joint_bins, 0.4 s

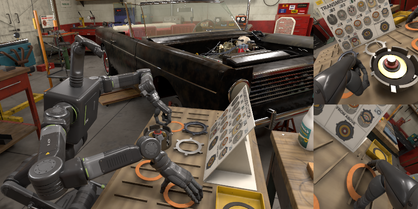R joints 90 69 -72 99 -117 66 -140, 588 -388 25, 1 0 -100, 99 -11 1, 96, tips 15 -19 120, 22 113 121, 4 114 121, -12 109 121, -28 104 102. L joints 103 40 -84 122 62 -69 82, 490 34 61, -6 -30 -95, -98 18 0, 0, tips 17 -40 106, 19 -50 107, 7 -44 68, -10 -41 60, -21 -41 55. Torso joints 147. Base. Camera 589 -1014 642, -11 91 -40, 99 11 -3

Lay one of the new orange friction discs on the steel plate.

130 128 129 128 130 131 127 255 128 127 128 128 128 128 128 127 128 127 129 128 128 128 128 128 128 128 128 128 128 128 0 128 128 128 128 128 128 128 128 128 128 128 128 128 128 128 128 128 128 128
